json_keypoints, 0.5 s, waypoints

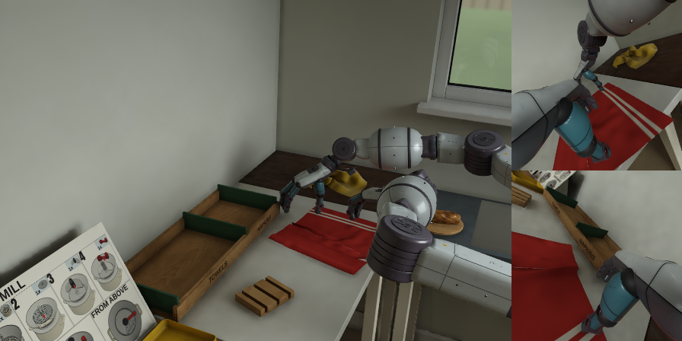R 1037 -280 869, 11 9 -99, 77 62 15, 96, tips 21 0 154, 30 116 154, 6 116 154. L 778 -215 914, 22 -7 -97, -93 29 -23, 85, tips 22 -5 153, 30 -111 155, 6 -111 154. Base. Camera 342 1371 1803, 43 -81 -41, -88 -48 1
{"right": {"points": [1023.3, -291.7, 987.7, 992.4, -316.5, 860.5, 1081.2, -244.3, 877.5], "thumb": [21.3, -0.1, 153.7], "index": [29.5, 115.7, 154.5], "middle": [5.9, 116.2, 154.2]}, "left": {"points": [751.7, -206.7, 1030.8, 729.1, -199.9, 901.9, 826.9, -230.5, 926.1], "thumb": [21.6, -5.1, 153.4], "index": [29.6, -110.9, 154.6], "middle": [5.5, -110.6, 154.4]}, "base": [0.0, 0.0, 0.000]}

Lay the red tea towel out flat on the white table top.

{"right": {"points": [1029.3, -286.9, 983.4, 993.7, -316.0, 858.6, 1082.1, -243.8, 869.3], "thumb": [21.2, 0.6, 154.1], "middle": [5.9, 115.5, 154.1]}, "left": {"points": [757.6, -292.5, 1004.6, 741.9, -289.0, 876.9, 829.5, -309.9, 899.3], "thumb": [21.6, -11.0, 153.4], "index": [29.6, -104.9, 154.6], "middle": [5.6, -104.6, 154.4]}}
